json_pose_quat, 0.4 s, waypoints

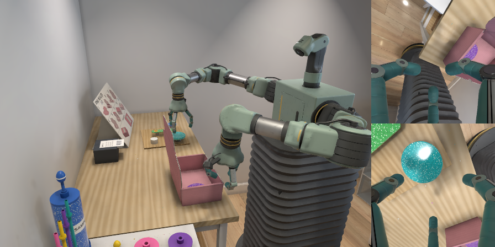R 505 -365 116, 0 1 -100, -47 89 1, 108, tips 0 -61 147, 53 31 146, -54 31 147. L 485 240 170, 0 -21 -98, 86 -49 10, 44, tips 0 30 132, 26 -15 133, -26 -15 133. Base. Camera 781 949 677, -22 -90 -38, -97 23 -1
{"right": {"position": [0.505, -0.365, 0.116], "rotation": [0.000, 0.240, -0.971, -0.003], "gripper": 0.108, "thumb": [0.000, -0.061, 0.147], "index": [0.053, 0.031, 0.146], "middle": [-0.054, 0.031, 0.147]}, "left": {"position": [0.485, 0.240, 0.170], "rotation": [0.089, 0.862, 0.496, -0.053], "gripper": 0.044, "thumb": [0.000, 0.030, 0.132], "index": [0.026, -0.015, 0.133], "middle": [-0.026, -0.015, 0.133]}, "base": [0.000, 0.000, 0.000]}

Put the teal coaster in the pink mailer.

{"right": {"position": [0.504, -0.410, 0.115], "rotation": [0.001, 0.263, -0.965, -0.001], "gripper": 0.107, "thumb": [0.000, -0.062, 0.147], "index": [0.054, 0.031, 0.146], "middle": [-0.054, 0.032, 0.147]}, "left": {"position": [0.485, 0.240, 0.171], "thumb": [0.000, 0.030, 0.133], "index": [0.026, -0.015, 0.132]}}
